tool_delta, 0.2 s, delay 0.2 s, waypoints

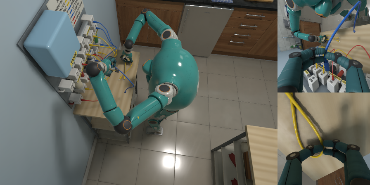R -112 1242 1004, -15 98 9, -85 -18 50, 0, tips 0 -10 130, 12 6 132, -12 5 131. L -152 831 642, 25 71 66, -25 70 -67, 0, tips 0 11 130, 12 -4 131, -12 -5 131. Base. Camera 2109, 0 88 48, 100 0 0

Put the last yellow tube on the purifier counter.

R500503509501500500501t500506496i500495496m500496497 L500500499500500500500t500493495i500505497m500506497 B500500500
